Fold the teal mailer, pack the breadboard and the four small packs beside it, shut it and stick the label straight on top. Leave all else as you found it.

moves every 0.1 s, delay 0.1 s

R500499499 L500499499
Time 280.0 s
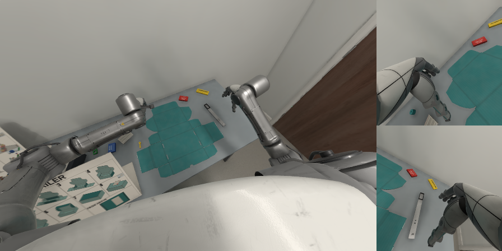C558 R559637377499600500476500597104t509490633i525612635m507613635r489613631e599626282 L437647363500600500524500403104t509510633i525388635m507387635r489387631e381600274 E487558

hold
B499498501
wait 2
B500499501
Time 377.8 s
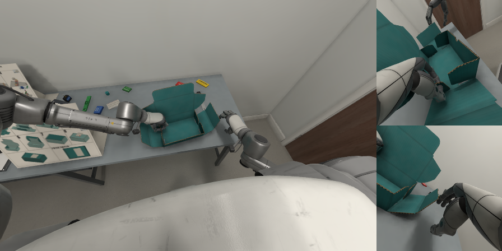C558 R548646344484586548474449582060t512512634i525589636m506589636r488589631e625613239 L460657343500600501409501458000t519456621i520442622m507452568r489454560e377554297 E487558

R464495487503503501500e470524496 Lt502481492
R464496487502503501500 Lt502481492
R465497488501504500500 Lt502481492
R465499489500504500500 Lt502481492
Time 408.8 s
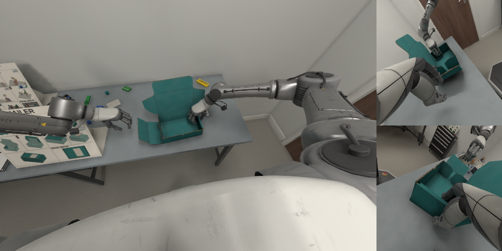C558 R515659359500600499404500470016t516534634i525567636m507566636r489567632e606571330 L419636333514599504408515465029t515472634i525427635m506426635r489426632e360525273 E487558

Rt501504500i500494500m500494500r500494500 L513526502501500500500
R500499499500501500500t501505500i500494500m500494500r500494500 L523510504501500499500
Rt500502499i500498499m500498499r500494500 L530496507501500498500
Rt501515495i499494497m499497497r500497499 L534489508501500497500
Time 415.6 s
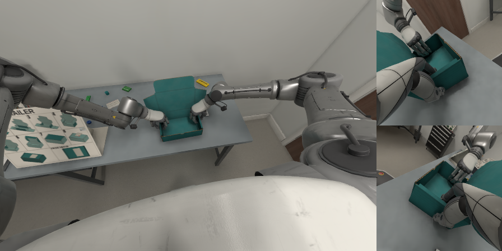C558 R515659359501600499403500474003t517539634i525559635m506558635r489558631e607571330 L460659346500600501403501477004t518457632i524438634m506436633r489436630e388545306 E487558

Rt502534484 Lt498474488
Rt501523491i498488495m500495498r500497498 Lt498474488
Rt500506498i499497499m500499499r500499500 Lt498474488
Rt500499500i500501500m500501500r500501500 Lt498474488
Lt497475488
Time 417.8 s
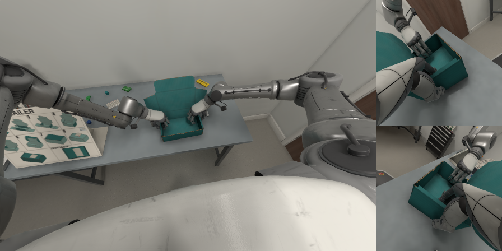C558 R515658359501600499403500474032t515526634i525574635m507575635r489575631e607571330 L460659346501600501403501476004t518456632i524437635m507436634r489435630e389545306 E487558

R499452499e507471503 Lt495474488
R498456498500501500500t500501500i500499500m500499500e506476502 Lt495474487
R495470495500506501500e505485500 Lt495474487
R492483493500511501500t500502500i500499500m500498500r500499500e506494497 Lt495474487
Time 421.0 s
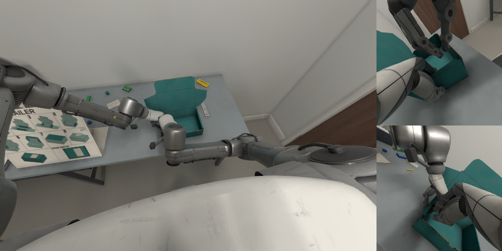C558 R470641331492598518463480591000t517542635i525559636m507558635r489557631e566626302 L460660347501600501403501476004t518456632i525437635m506436635r489435630e389545306 E487558

R501499499t502516494i498491497m499495498 Lt491474487
Rt503527488i497485494m499492496 Lt491474487
Rt504533483i496480491m499490495 Lt491474487
Rt504531483 Lt491474487
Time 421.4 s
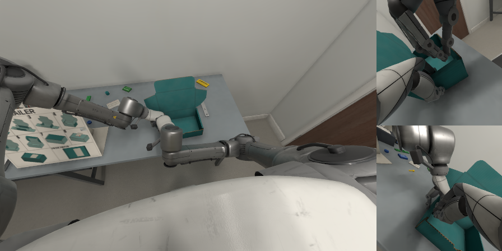C558 R468641331492598519463480591000t518548633i525557636m506553634r489555631e565626302 L460660347501600500403501477004t518456632i524437635m506436634r489435630e389545306 E487558

Rt503528485i495480490 Lt490478490i498517493m500504499r500502500
Rt503527485i496478490 Lt491483493i499514495m500502500r500501500
Rt503527485i495479490 Lt492486495i499512496m500501500
Rt503526486i494480491 Lt493489496i499510497
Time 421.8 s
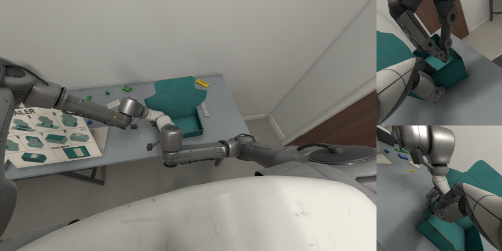C558 R468641331491598518463480591000t519552632i526558636m505548632r489555631e565626302 L460660347501600501403501477004t517457632i525437635m506436635r489435630e389545306 E487558

Rt503526486i495479490 Lt494490497i499509497m501500500
Rt503526486 Lt494491497i499508497
Rt502524487i495480491m500498499 Lt494491497
Rt502524487 Lt494492497r501500500
Rt503525487 Lt495492497m499500500
R501503500t503525486i496478490 Lt495493498i499507498
R502507501500499500500t502524487i496479490 Lt495493498r499500500
R502508501t502524487 Lt495493498
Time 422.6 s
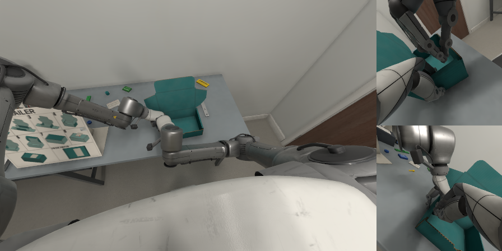C558 R468642331491598518463480591000t519552632i524559637m505548632r489555631e565627302 L460660347501600500403501476006t517458633i525437635m506435635r490435630e389545306 E487558

R501507501t503525487i496478490 Lt495493497
R501507500t503526486i495478490m500497499 Lt495492497m501500500
R502511499t502524487i494480491m500498499 Lt495492497i499506498m500503499
R502514499t502520489i494482492m500499499 Lt495492497
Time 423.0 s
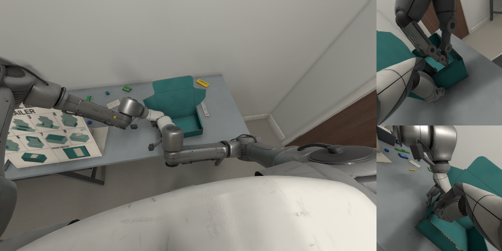C558 R468644332491598519463479590000t519553632i527558636m505548632r489555631e566627301 L460660347501600501403501476006t517458633i525437635m507435635r489435630e389545307 E487558

R503516502t502520490 Lt495493498m500502499
R503516502t502523488i497479491 Lt495493498
Rt502523488i493480491m500498499 Lt495492498
Rt502523487 Lt495493498
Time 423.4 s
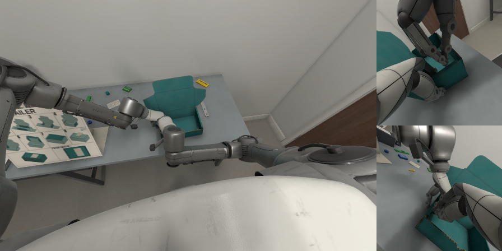C558 R468645332489597520463478590000t519553632i526558636m505548632r489555631e568627301 L460660347501600501403501476006t517458633i525437636m507435635r489434631e389546307 E487558

Rt502522488 Lt495492497
Rt502519490i494481492m500499500 Lt495492497i499507498
Rt502520489i493481491m500499499 Lt495493498
Rt501518491i492482493m500499500 Lt495493498i499506498
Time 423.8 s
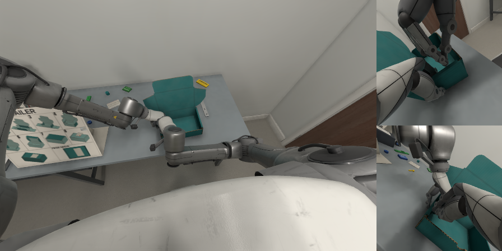C558 R469645333488597520463477590000t520555631i529558636m505548632r489555631e568627301 L460660347501600501403501476006t517458633i525437635m507435635r489434631e389545307 E487558

R502515497t501515492i491483493 Lt496494498i499505498m500501500
R503515498t501516492 Lt498497499i499502499
R502516501t500510496i495484494m501502501 Lt500500499i500501500m500501500
R501517500t500508496i495485494 Lt500501500i501500500m500500499r500499500
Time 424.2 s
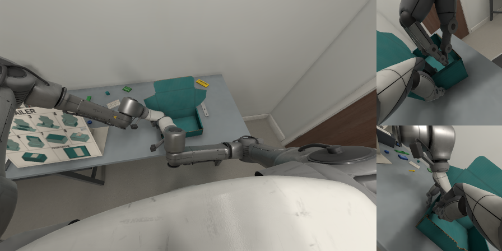C558 R469645333488597520463477590000t520556631i527560637m505547632r489555631e568627301 L460660347501600501403501476006t517458634i525436636m507435635r489435630e389546308 E487558

Rt500504498i496488495m500503501 Lm500499500
R501518500t499503499i496489496m500503502
Rt501513494i495483493m500501500 Li499500500r500501500
Rt501515493i495482493m500500499 Lr500502500
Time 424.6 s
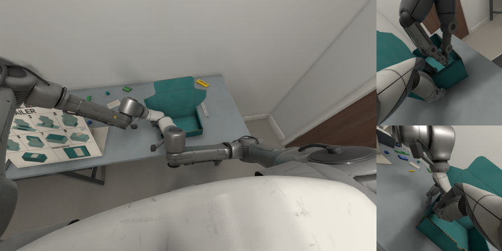C558 R469645333488597520463477590000t519554632i527559637m506549633r489555631e568627301 L460660347501600501403501476009t517460634i526436636m507434635r489434631e389546308 E487558

Rt500510495i496485494m500501500 Li499501500m500501500r500502500
Rt500512494i495483493 Lm500502500r500502500
Rt501512494i494483493m500500501
Rt501514493i493482493m500499500
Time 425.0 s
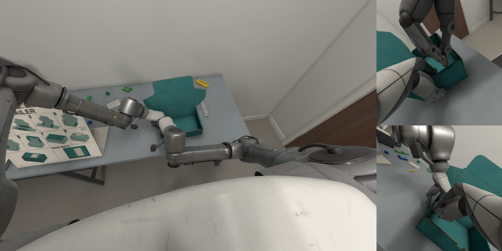C558 R469645333488597520463477590000t520556631i529559637m506549632r489555631e568627301 L460660347501600501403501477008t517460634i525436636m507435635r489436631e389545308 E487558

Rt501513494i493483493 Lr500502500
Rt500510495i495485494m500501500 Lt500499499m500501499
Rt500508497i496486495m500502501 Li501500499m500502499r500502499
Rt500509496i495485494 Lt500498499
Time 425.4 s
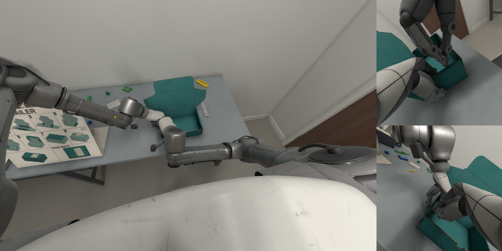C558 R469645333488597520463477590000t520555631i528559637m506548632r489555631e568627301 L460660347501600501403501477008t517460633i525436636m507436635r489436631e389546308 E487558

R501516500t500508496 Lr500502499
R501511499t499503499i496489496m500503502 Lt500498500
R501505499t499503499e496498504 Li499500500
R500496499t499502499e494496507 Lm500502499
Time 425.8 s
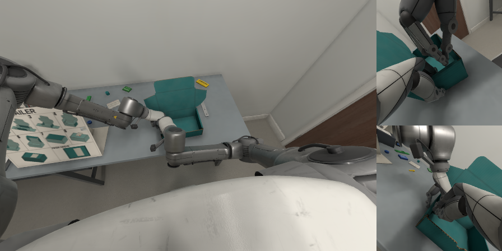C558 R469644332489597519463478590000t519554632i527560637m506549633r489555631e568627300 L460660347501600501403501477008t517460633i526436635m507436635r489436631e390545308 E487558

R500488499t499499501i497491497m501504502
R499488498 Lr500502499
Rt499498500 Lm499502499
Rt499495501i497493498m500504502
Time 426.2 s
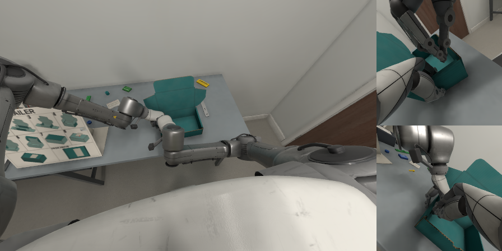C558 R469641331491598518462480590000t519554632i527560637m506550633r489555631e567626301 L460660347501600500403501477008t517460634i525436635m507436635r489437630e390545306 E487558

Rt499496501i497492498
Rt499501500i497490497m500503501
Rt499500500i498491497 Lt500497500
R501499499t499499500i498492497
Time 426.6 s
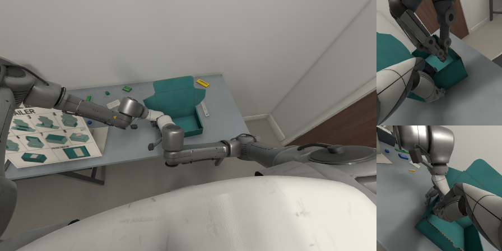C558 R469641331491598518462480590000t519553632i526559637m506550633r489555631e566626302 L460660346501600500403501477008t517460634i525436635m506437634r489437630e390545306 E487558

Rt499499500 Lt501497499m501502500
Rt500502500i497491497
Rt500504499i497490496m500502501 Lr500501500
R508495502t500507498i496488496m500501501
R524484506500498500500t500507497i496487495
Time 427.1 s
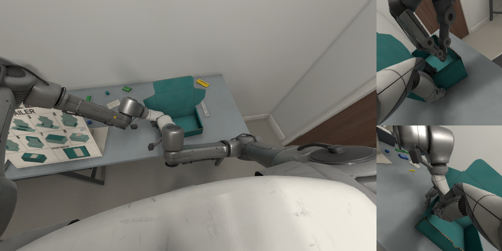C558 R469641331491598518462480590000t519553632i527560637m506550633r489555631e566626302 L460660347501600500403501477007t517460634i525436635m507437635r489437630e390545306 E487558

R537478509499494499500t500506497i496488495r500501500e538485512
R543483512498489498500t499498499i498494497m501506501r500503500e552477515
R544490516497485497500t498493502i498495498m501507502r500502500e560470514 Lm499502499
R544494517497483497500t498486503i499501499m500510502r500505500e564464511
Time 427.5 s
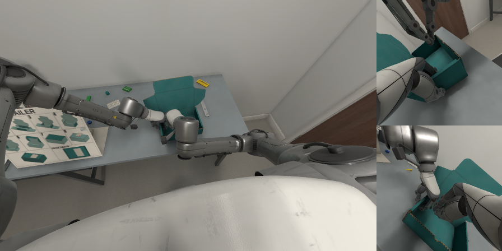C558 R482634335491598516455481587000t519554632i526560637m506550633r489556631e581621306 L460660347501600500403501477007t517460634i525436635m507437635r489437630e390545306 E487558

R543495517497482497500t498489503i499499499m500508503r500503500e564457508 Lt500500499i500498500m499499499r500498500
R543496517497482497500t498487502i499502499m500509502r500505500 Lt500501499i500497500m500497499r500497500
R543495517496482497500t499496501i500501500m500503501r500502500 Lt500500499i500498501
R543495517496482497500t499495500i500504500m500505500r500504500 Lt499505499i500495500m500495500r500495500
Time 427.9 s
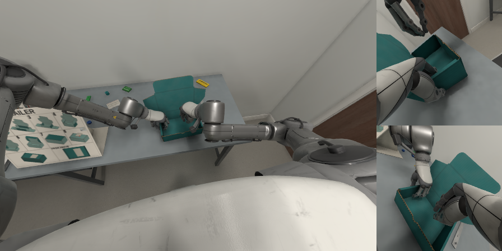C558 R501633342493599510433488573003t517541634i525560636m506560635r489561631e607604309 L460660346501600500403501477010t517461633i525434635m506435634r489435630e389545306 E487558

R543495517496482497500t500498500i500502500m500502500r500502500 Lt499505501i500497500m500496501
R543495517496482497500t499495500i500505500m500505500r500505500 Lt498509501i500495500m500494501r500493501
R542494517496483497500t500498500i500502500m500501500r500501500 Lt499508501i500495500m500494501r500494501
R542494517497483497500t499496500i500504500m500504500r500504500 Lt499506501
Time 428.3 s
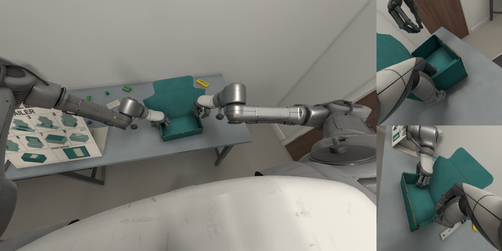C558 R519631349497600503415495553012t516537634i525564636m506565635r489565631e626579309 L460660346501600500403501476021t516467633i525429635m506430635r489430631e389545306 E487558

R534494514497486497500t499494500i500506500m500506500r500506500 L500490499r500498500
R518496508498493499500t499491500i500509500m500510500r500509500 L500471498
Rt498490500i500510500m500511500r500510500 L500456498t500501500
Rt499491500i500509500m500509500r500509500 L500450498
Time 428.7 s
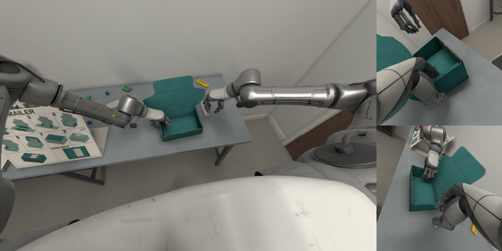C558 R533629355500600499407500536026t515529635i525572636m506572635r489572631e633560308 L460655346501600501403501476031t515473634i525425635m506425635r489425631e389540306 E487558

L494454494
L483463485
L474472476
L468477471
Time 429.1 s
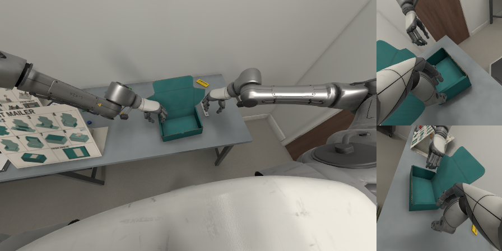C558 R533629355499600499407500536043t514521634i525581636m506581635r489581631e633560309 L457636344501600501403501476032t515473634i525425635m506425635r489425631e385523302 E487558

L472482474
L485491485
hold
hold
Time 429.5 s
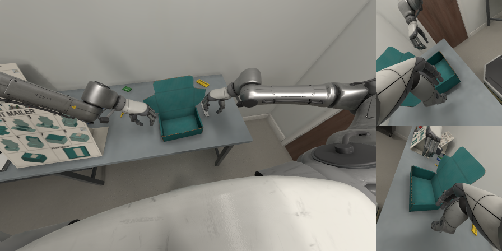C558 R533629355500600499407500536044t514521634i525581636m506581635r489581631e633560309 L448629335501600501403501476032t515473634i525425635m506425635r489425631e378515293 E487558

hold
hold
hold
R498498497 L497499497
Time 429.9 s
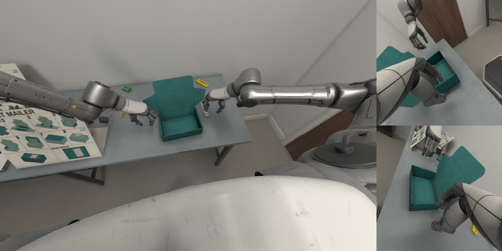C558 R533629355499600499407500536044t514521634i525581636m506581635r489581631e633560309 L448629335501600500403501476032t515473634i525425635m506425635r489425631e378514293 E487558

R498498497
hold
hold
hold
Lt499502500i499496501m500502499
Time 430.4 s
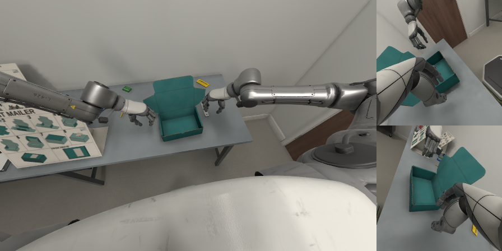C558 R532629355500600499407500536044t514521634i525581636m506581635r489581631e633560309 L447629334501600500403501476032t515473634i525425635m506425635r489425631e378514293 E487558

Lt498512502i498485503m499515489r500510495
Lt496525501i496473501m499525470r500528477
Lt495530499i494474499m500523459r500529459
Lt497524497i494479496m501508464r503515454
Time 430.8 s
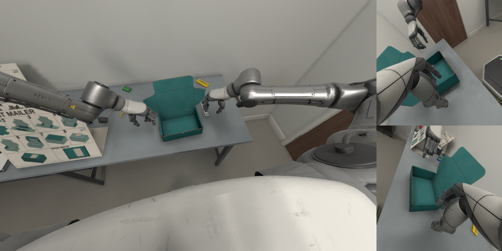C558 R532629355499600499407500536044t514521634i525581636m506581635r489581631e633560309 L447629334501600500403501476051t511492636i522403638m505448612r487448614e378514293 E487558

Lm501502481r501503471
Lm501502492r500499486
Li499498499m500501495r500501493
hold
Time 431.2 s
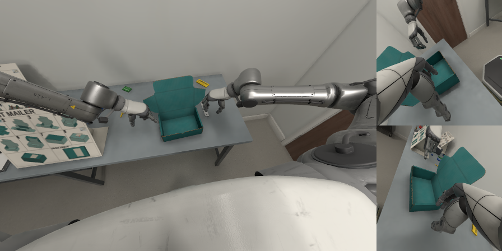C558 R532629355500600499407500536044t514521634i525581636m506581635r489581631e633560309 L447629334501600500403501476072t509510633i517390635m507454583r489456575e378514293 E487558

Rt500498500i500504501m500497499
Rt498490501i497513502m499483489r499491497
Rt496479501i495520501m499473472r499474481
Rt496474499i494524498m500472457r500463455
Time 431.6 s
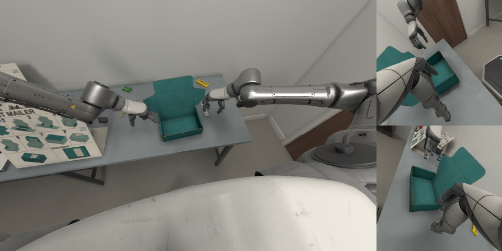C558 R532629355500600499407500536049t512514635i523591637m505568627r488574629e633560309 L447629334501600500403501476072t509510633i516392636m506453581r489457571e378514293 E487558

Rt497481497i494518497m501486461r501476450
Rm501496481r501492466
Rm501498493r501501487
Rm500500496r501500495
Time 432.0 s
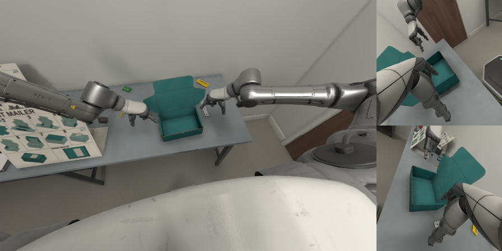C558 R532629355499600499407500536072t509491633i516611635m506547584r489543575e633560309 L447629334501600500403501476072t509510633i516392636m506453581r489457571e378514293 E487558

R501499498t500503501i500499501m500500496 Lt501497501i500499500
R510499494500506500500t500504501i500498501 L493499498500494500500t500494502i500502501m500500499r500500499
R521500488500514500500t500510502i500492502m500500498r500500498 L484500497500486500500t500498501i500498500r500499500
R527499484501519500500t500502500i500496500m501500500r499500500 L479500496500482500500t501497500i500501500
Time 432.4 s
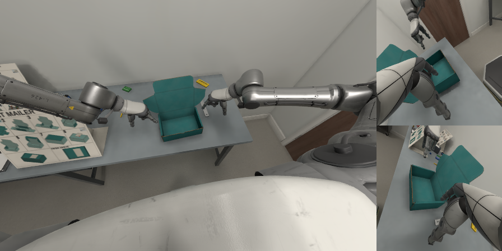C558 R535629353499600499409500542068t509494634i516609635m506547580r490543571e634559307 L445629334501600500404501471067t509506634i516393636m506453580r489457571e376515291 E487558

R529498483501520499500t501503500i500495500m500500501 L478500496500481500500t500494501i500506501r500500499
R530499484500520499500t501504499m500500501r500500501 L478501497501481500500t500501500i500501500r500501500
R530500485500520500500t501508500i500496500 L478502499501481500500t500500499i500502499
R530501485500520500500t502509499i500493500 L479501499500481500500t500499499i499502499r500500501
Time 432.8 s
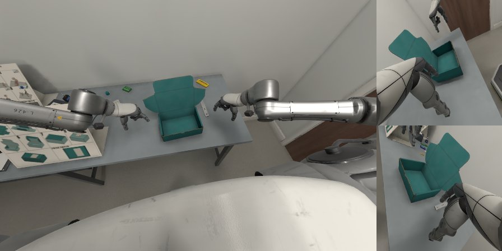C558 R548628348499600499425500566058t510501634i516602636m507547580r489543571e642557294 L436630334500600500416501445064t510505635i517395636m506453580r489457571e364522280 E487558

R530501485500520500500t501503500i500491497 L479501498500481500500t501497499i500504499
R530500485500520499500t501504499i500490494 L479501497501481500500t501497500i500505500
R529499484500520499500t501505495i500496497 L479501497501481500500t501495500i500505500
R527499485500519499500i500497496e506481484 L480501498500483500500t501495500i500506500
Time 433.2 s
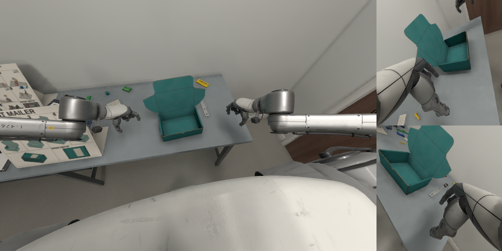C558 R560629342499600500447500585044t512508633i516590631m507547580r489543572e648553282 L427630333500600500435501424058t510501634i516401635m506453580r489457572e356530268 E487558

R524501487500517499500t501504495i500497496e503466497 L483501498500485500500t501495500i500504500
R521501490500514499500t501505498i500497500e496455510 L485500499500486501500t501495500
R516500492500511500500t501510498i501492499m500500497r500500498e492457515 L488500499501489501500t500497500i500504500
R513499493500508500500t500501498i500499498m500500499r500501500e492465513 L491500499501492500500t500499500i500501500
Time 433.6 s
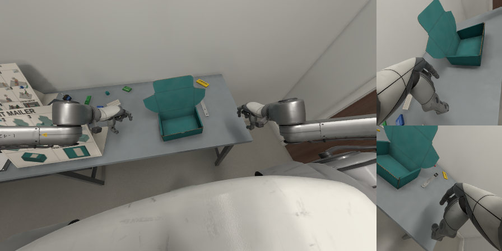C558 R570629337500600500468500595035t513515628i516586629m507547580r489543571e649539280 L420630333500600500453500412048t511494634i516406635m506453580r489457572e352535260 E487558

R512500493499507500500t499500500i500499499r500501500e493474510 L493500498500494500500t500499500i500499500
R512500493499507500500t499505499i500495499m500500498r500500498e495481506 L493499498500494500500t500498499
R512500493499507500500t500498499i500502500m500500501r500499500e497487502 L493499499500493500500
R510500493499506500500e498492500 L490500499500491500500
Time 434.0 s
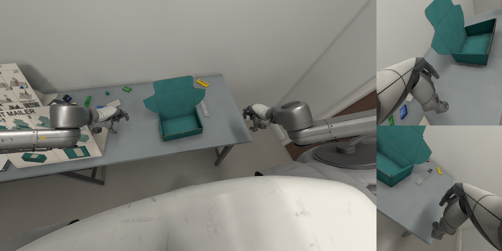C558 R574629335499600500479500598028t514520626i517580627m507547578r489544570e646527283 L417631333500600500462500407046t512492633i516406635m506453580r489457572e351536257 E487558

L485501498500487500500
R501500498500501500500 L485501498501486500500
L491500498
hold
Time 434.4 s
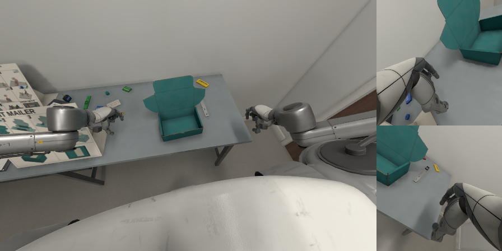C558 R576629334499600500483500599035t514515626i517586627m507547580r489543571e646524283 L412631332500600501479501402046t512492633i516406635m506453580r489457572e350538254 E487558

R500499499
hold
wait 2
L501500499
hold
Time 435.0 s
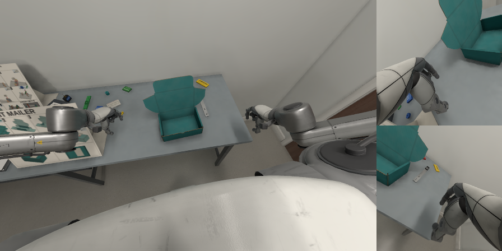C558 R576629334499600500483500599035t514515626i517586627m507547580r489543571e646524283 L411631332500600501479501402046t512492633i516406635m506453580r489457572e349539253 E487558

hold
hold
R500498499 L500497499
R500492499e500493502 L500492499e501491503
R500485499e499486502 L500485499e501484504
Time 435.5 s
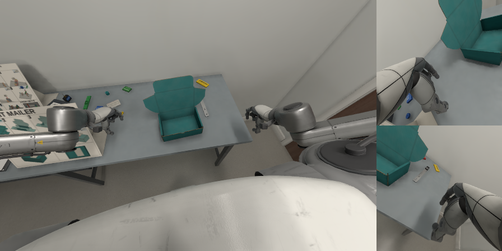C558 R576629334499600500483500599035t514515626i517586627m507547580r489543571e646524283 L412631332500600501479501402046t512492633i516406635m506453580r489457572e350539253 E487558

R500483498e499484503 L500483499e501483503
R500488499e499490502 L500488499
R500495499
hold
